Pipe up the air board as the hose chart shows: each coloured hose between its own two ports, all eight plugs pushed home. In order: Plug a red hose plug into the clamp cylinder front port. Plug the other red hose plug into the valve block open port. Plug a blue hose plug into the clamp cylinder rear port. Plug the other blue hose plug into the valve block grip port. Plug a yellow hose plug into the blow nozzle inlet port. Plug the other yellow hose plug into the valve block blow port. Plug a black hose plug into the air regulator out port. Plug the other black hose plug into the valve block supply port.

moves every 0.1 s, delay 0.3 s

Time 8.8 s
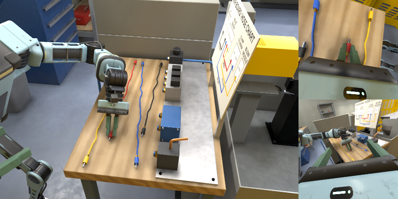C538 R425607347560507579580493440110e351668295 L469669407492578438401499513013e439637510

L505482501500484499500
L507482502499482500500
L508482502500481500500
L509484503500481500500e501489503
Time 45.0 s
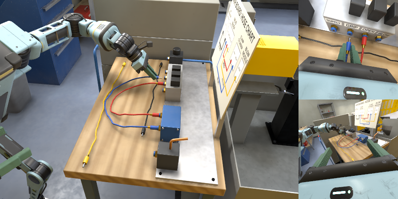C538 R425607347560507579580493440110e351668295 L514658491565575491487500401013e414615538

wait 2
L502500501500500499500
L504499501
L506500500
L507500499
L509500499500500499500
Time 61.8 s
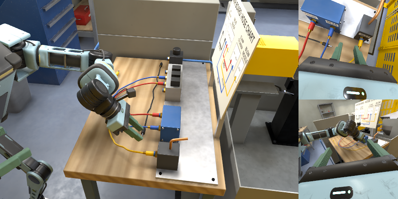C538 R425607347560507579580493440110e351668295 L497648396563578502504499400035e455623470

L490502555501487502500e491491542
L490502556500486502500e489490540
L490503555500486502500e487490539
L490502555500487502500e484492538
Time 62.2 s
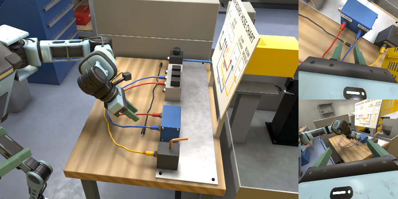C538 R425607347560507579580493440110e351668295 L493648420560579514524500403035e453617488

L490501554500487501500
L489502554500487501500
L489502554500487502500
L488502554500486502500
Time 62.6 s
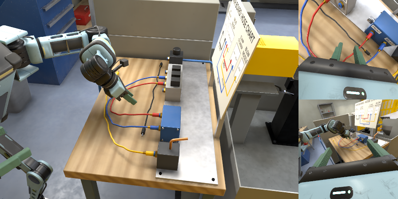C538 R425607347560507579580493440110e351668295 L488649443555580525542500409035e446615505

L486503553500486501500
L483504551500487501500
L479504550499487501500
L475505548499487501500
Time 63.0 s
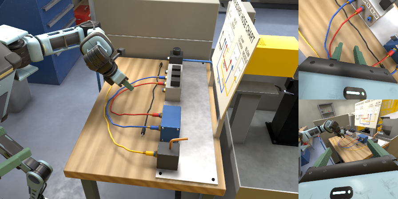C538 R425607347560507579580493440110e351668295 L483650467547581535560500420035e435615521

L472507546500487501500
L471508545500487501500
L470508545499487501500
L472506540499489501500
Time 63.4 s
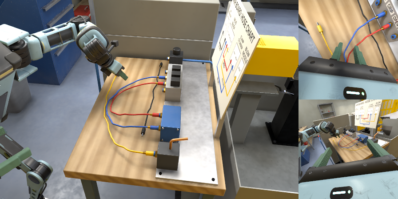C538 R425607347560507579580493440110e351668295 L473653488539582542574500433035e419614535

L478505531500494501500
L486504520
L494502509
hold
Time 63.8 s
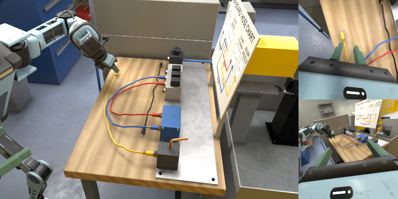C538 R425607347560507579580493440110e351668295 L461656505531583546583500444035e402612544

hold
hold
L500500501500499500500
hold
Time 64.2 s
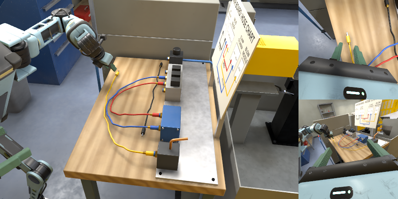C538 R425607347560507579580493440110e351668295 L459656507531583547583500444035e398611545

L500500500
hold
L502504503500497500500
L507512508501492499500
L510521513502489499500
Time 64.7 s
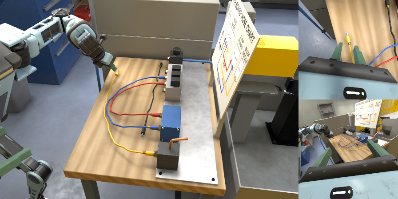C538 R425607347560507579580493440110e351668295 L459656507531583547584500445035e399611545

L511528516502489499500
L508526514502491499500
L504517508
L501507504
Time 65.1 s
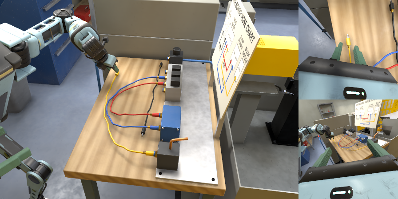C538 R425607347561507579580493440110e351668295 L462663511525582552590500456035e402612544

L500502501
hold
L500500500499500500465
hold
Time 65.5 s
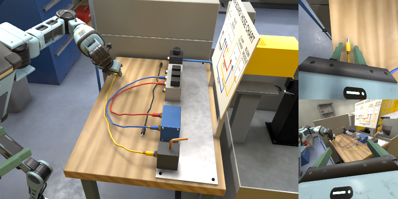C538 R425607347560507579580493440110e351668295 L464669515523581554592500461035e403612543

L500500500500500500500
hold
hold
hold
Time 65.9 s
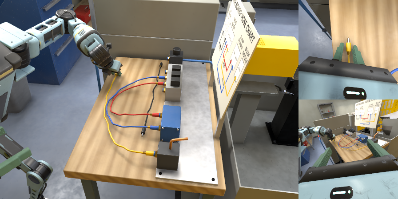C538 R425607347560507579580493440110e351668295 L464669515523581554592500461021e403612544

L501498500
L502489499500503500500e498502501
L504479497500507500500e495502502
L507473493500512500500
L511471489500516500500
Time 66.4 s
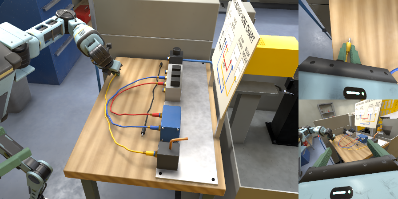C538 R425607347560507579580493440110e351668295 L464669515523581554592500461013e402612544

L517474483500518500500
L520480478500519500500
L523487474500519500500
L524492472500519500500
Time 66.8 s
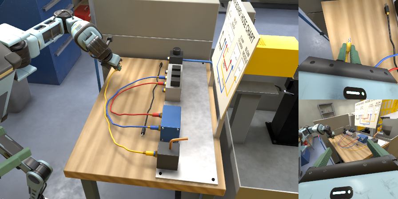C538 R425607347560507579580493440110e351668295 L468657511533581548583500444013e402612544

L523496470500519500500
L523499470500519500500
L523500470499519499500
L523500470499519499500
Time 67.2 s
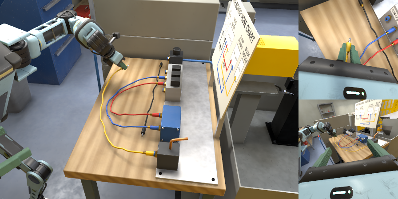C538 R425607347560507579580493440110e351668295 L478652499545581537563501422013e409613541

L523501470500519500500
L523502470500519500500
L523503471499519500500
L524504472499519500500
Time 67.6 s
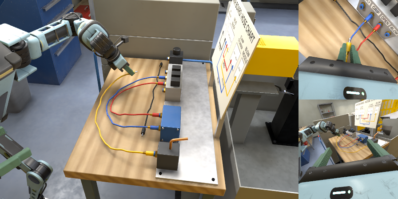C538 R425607347560507579580493440110e351668295 L487651488553581525542500409013e414614538

L525507474500519500500
L525511477500519499500
L526513482499517499500
L526513487499514500500e511502491
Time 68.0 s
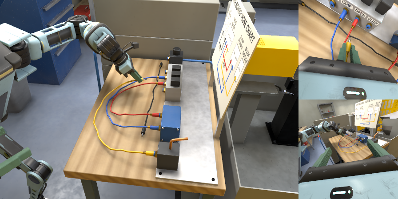C538 R425607347561507579580493440110e351668295 L499653474558581507511500401013e423616532

L518508493500508500500e508500493
L509502497e504498497
L503501500e501500499
hold
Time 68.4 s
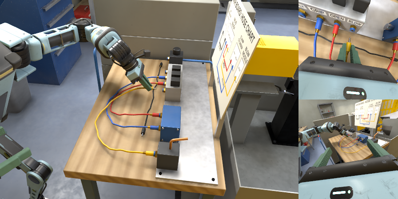C538 R425607347561507579580493440110e351668295 L510658467558581493488500401013e427617528

hold
hold
hold
L503499501500499500500
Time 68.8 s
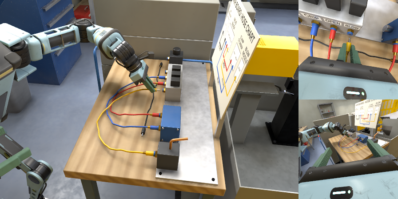C538 R425607347560507579580493440110e351668295 L511659466558581492487500401013e428617528

L506498501
L507499500
L507500499500500499500
L509500499
L511500499500500498500
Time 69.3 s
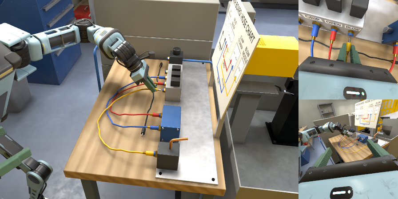C538 R425607347560507579580493440110e351668295 L513658467558581493488500401013e429617527

L514500499
L516500499499500497500
L513500499499500498500
L511500500
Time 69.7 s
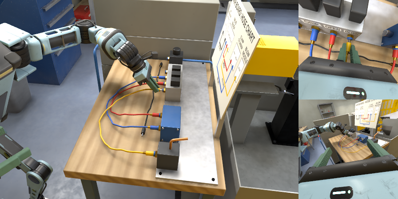C538 R425607347560507579580493440110e351668295 L516658466559580493488500401013e430618525

L509500500500499499500
L508500500500499499500
L503500500500500499500
L498500501500500499500
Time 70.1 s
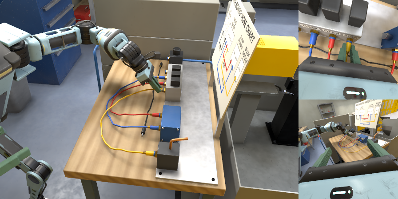C538 R425607348560507579580493440110e351668295 L518658466558581492488500401013e431618524

L497500501
hold
hold
L498500500500500501522
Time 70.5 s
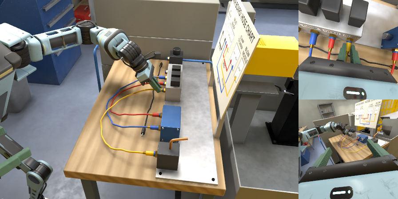C538 R426607347561507579580493440110e351668295 L518658466559581493488500401013e431618525

hold
hold
hold
L497495502500499500500
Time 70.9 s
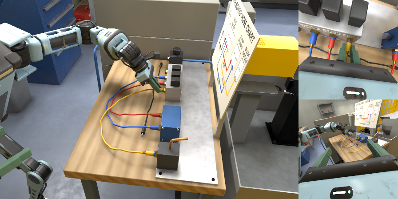C538 R425607347560507579580493440110e351668295 L517658466558581493488500401020e431618525

L492485505500498500500
L489480510500494499500
L491481516500488498500
L494485523500484499500
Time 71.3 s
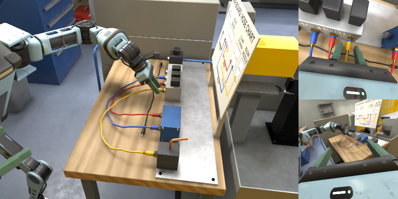C538 R425607347560507579580493440110e351668295 L516658466558581493489500401035e430618525

L497489527500482499500
L499493529501482498500
L500496531501482498500
L501499531501482499500
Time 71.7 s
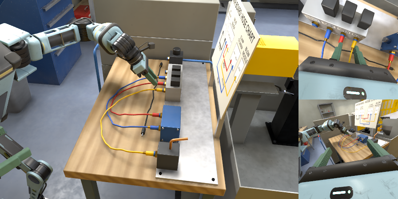C538 R425607347560507579580493440110e351668295 L512649475560580504508499400035e427616529

L502500531501482499500
L503500530501482499500
L502500530501482498500
L502501530501482498500
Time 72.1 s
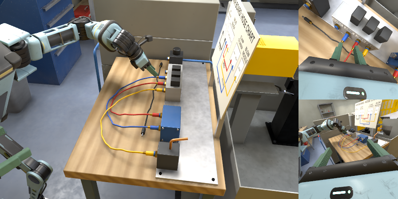C538 R425607347560507579580493440110e351668295 L512648488558578521534500406035e426615530

L503502530501482499500e502498499
L503504529501482499500e504498497
L503505529502482499500
L504507529502483499500
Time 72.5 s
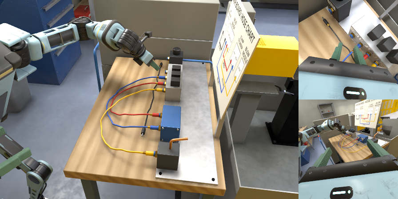C538 R425607347560507579580493440110e351668295 L513648501552577537558500419035e426615530

L504508528501483499500
L504510527502482499500
L504511525502482499500
L504511522502484499500
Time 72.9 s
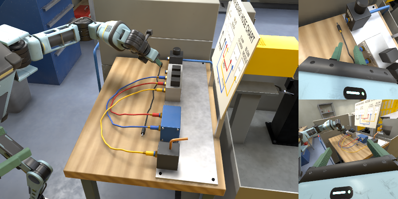C538 R425607347560507579580493440110e351668295 L515651514541575551578500437035e428616528

L504509518501487499500
L503507511501492499500
hold
L500501501500499500500
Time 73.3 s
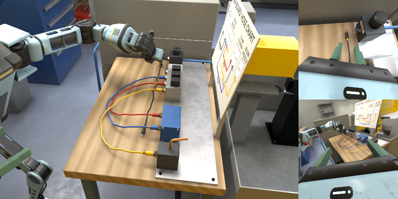C538 R425607347561507579580493440110e351668295 L517655524528574562591500459035e432618524

hold
hold
hold
L504508510
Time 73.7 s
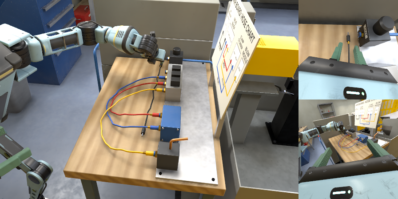C538 R425607347560507579580493440110e351668295 L517657526525573563593500464035e433618523

L508517520
L509525524501500500500
L509527523
L506520516
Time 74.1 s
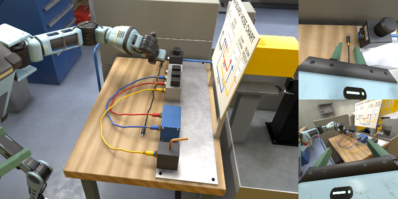C538 R425607347560507579580493440110e351668295 L519660530525573563593500464035e433619523

L503511507
L501505502
hold
hold
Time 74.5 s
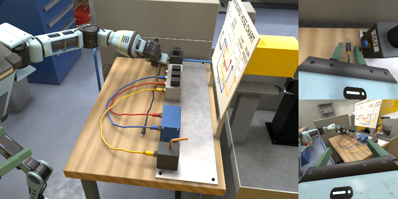C538 R425607347560507579580493440110e351668295 L521668537525573564593500464035e433621522

L500501500500500500465
hold
hold
hold
hold
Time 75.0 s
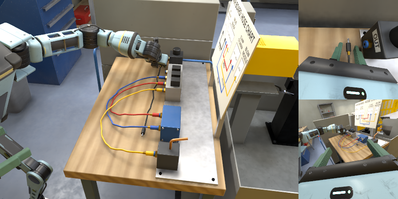C538 R425607347560507579580493440110e351668295 L522669537525573564593500463026e433622522

hold
L500499501
L498493501500503501500
L497485500500507500500
L495483499500512500500
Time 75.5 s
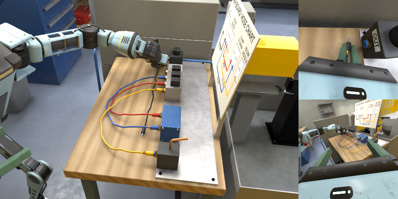C538 R425607347560507579580493440110e351668295 L522669537525573564593500463013e433622522

L493485500500517500500
L492487500499519500500
L491488500499519500500
L490489499500519500500
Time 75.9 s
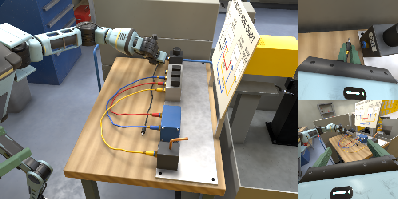C538 R425607347560507579580493440110e351668295 L520663537533573560587501451013e427619529

L490490499500519500500
L489490499500519501500
L489490500500519501500
L489490500499520500500
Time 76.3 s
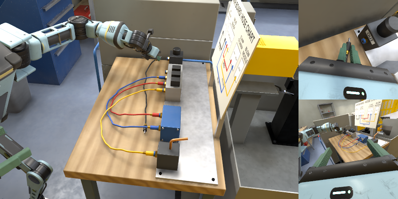C538 R425607347560507579580493440110e351668295 L516658537549573548570500428013e415615538

L489490500499520500500e472496513
L492491502500519500500
L496493503500519500500
L504501503500519500500
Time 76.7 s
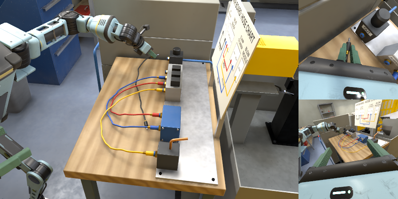C538 R425607347560507579580493440110e351668295 L511654537561573532546501411013e403612543

L510507501499519500500
L513511498500519501500
L513511496500519500500
L514511495500517500500
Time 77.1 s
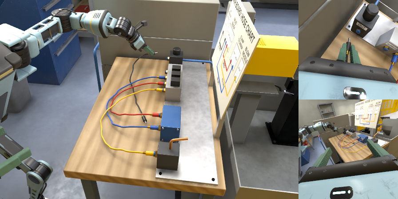C538 R425607347560507579580493440110e351668295 L511653538567573513519500402013e398612545

L515509497500514500500
L512506498500508500500
L507502499500503500500
hold
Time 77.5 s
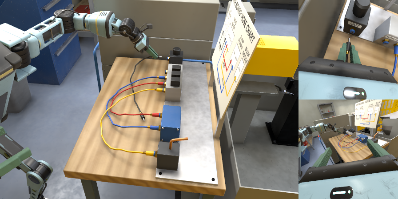C538 R425607347560507579580493440110e351668295 L517657537568573495493500400013e403613543

hold
L500500500
hold
hold
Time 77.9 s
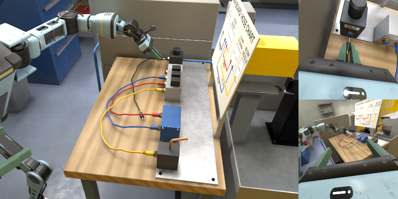C538 R425607347560507579580493440110e351668295 L520658536568573492488500401013e405613542

L503499500500502498500
L505499501500503497500
L506500500500502498500
L507500499500501499500
L510500498500500499500
L512500498500500498500
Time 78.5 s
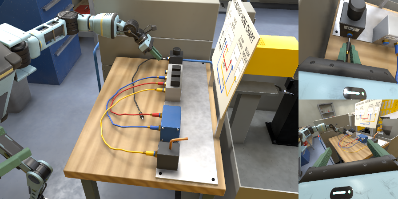C538 R425607347560507579580493440110e351668295 L521658536569571490485500401013e406613542

L514500498
L515500498500500497500
L514500499500500498500
hold
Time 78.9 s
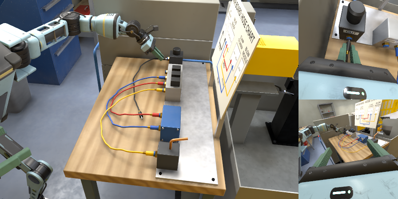C538 R425607347560507579580493440110e351668295 L525658536570571490485501401013e410614540

L509500499500500499500
L508500499500500499500
L503500499500500499500
L498499499
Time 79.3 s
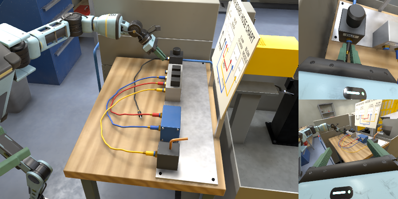C538 R425607347560506579580493440110e351668295 L526658536569571489485500401013e411615539

L498499499500500499500
L498499499
hold
hold
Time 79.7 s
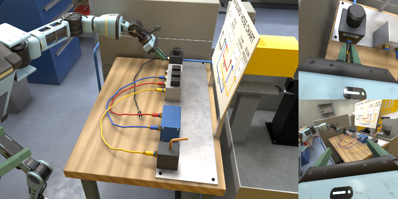C538 R426607347561507579580493440110e351668295 L526658536570571490485501401013e410614540

L498499499500501500522
hold
hold
hold
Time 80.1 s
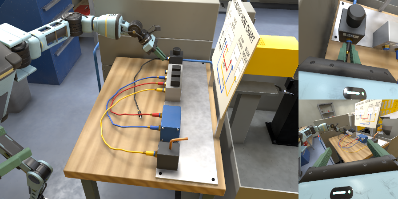C538 R425607347560507579580493440110e351668295 L526658535570571490485501401023e410614540

L497495500
L491485498500501500500
L484477489500506501500
L480476475500512501500
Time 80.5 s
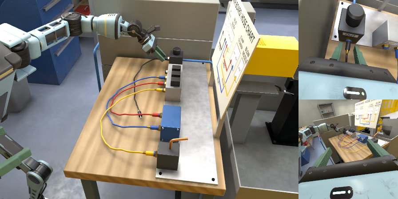C538 R425607347560507579580493440110e351668295 L525657535569571490485501401035e409614540

L480482462500516501500
L482491455500518502500e494501503
L484497451500519502500e499503501
L486499450500518501500e503502499
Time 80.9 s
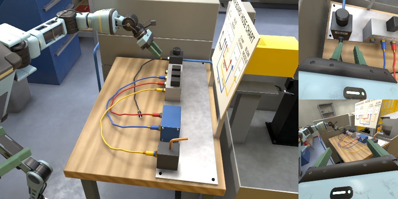C538 R425607347560507579580493440110e351668295 L517648526567572480470501405035e404612543

L486501450500518501500e505501498
L485501450500518502500
L486501450501518502500
L486501451501518501500
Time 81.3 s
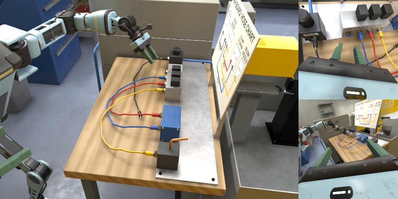C538 R425607347560507579580493440110e351668295 L511647505558573463445501416035e404613543

L486502451500518501500
L485503452500518501500
L485506452501518501500
L486508453501518501500
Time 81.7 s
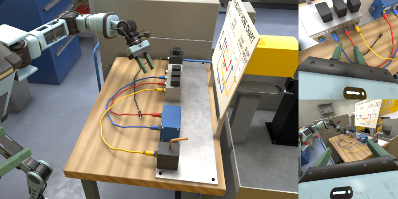C538 R425607347560507579580493440110e351668295 L505648483545575450425501434035e409613541

L485510453500518501500
L485513454501518501500
L487514460501516501500
L490512468500513500500e517502488
